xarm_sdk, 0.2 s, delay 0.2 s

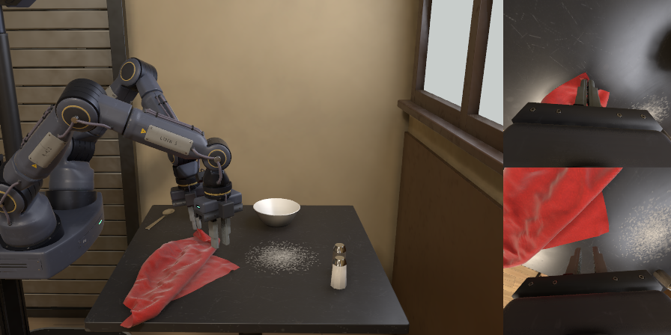R 582 -251 838, 2 1 -100, 79 62 2, 21. L 493 -22 782, 14 0 -99, 98 14 14, 2. Camera 687 -1366 1365, -2 96 -29, 100 2 -1
right.set_servo_cartesian([582.1, -251.0, 837.6, 178.6, 0.3, 128.0])
right.set_gripper_position(159)
left.set_servo_cartesian([492.6, -21.5, 782.4, 172.2, 0.9, 98.1])
left.set_gripper_position(12)

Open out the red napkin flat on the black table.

right.set_servo_cartesian([623.3, -217.2, 837.8, 180.0, -0.2, 134.6])
left.set_servo_cartesian([492.5, -21.4, 782.4, 172.2, 0.9, 98.1])
left.set_gripper_position(0)
